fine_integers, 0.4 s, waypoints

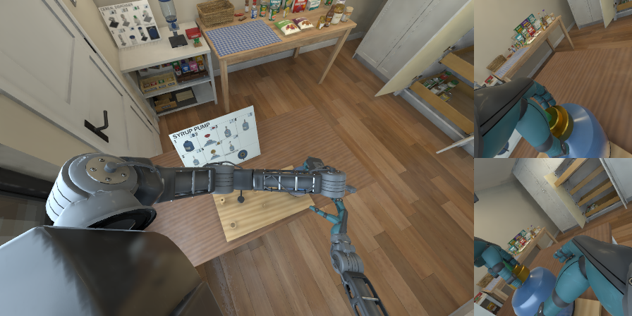R 570 -52 984, 6 96 -27, 100 -6 0, 96, tips 15 -12 123, 21 106 124, 4 106 125, -13 107 122. L 599 64 1006, 0 1 -100, -70 -71 0, 70, tips 15 -4 125, 23 -89 126, 6 -89 125, -10 -40 66. Base. Camera 196 51 1668, 25 36 -90, 82 -58 0
56957,-5216,98352,-14655,-13726,-11037,9600,1500,-1199,12308,2108,10567,12423,398,10620,12530,-1252,10670,12162,59912,6417,100561,-29006,11937,20,6999,1529,-433,12479,2343,-8916,12586,649,-8948,12541,-1000,-4017,6581,0,0,0

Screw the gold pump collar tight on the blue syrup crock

57004,-5266,98440,-14656,-13726,-11037,9600,1493,-1193,12310,2112,10562,12425,393,10616,12531,-1256,10666,12164,60027,6580,100561,-25328,18612,148,3742,1538,-1971,12487,2342,-7163,12590,648,-7323,12557,-998,-4026,6541,-5,-1,-1
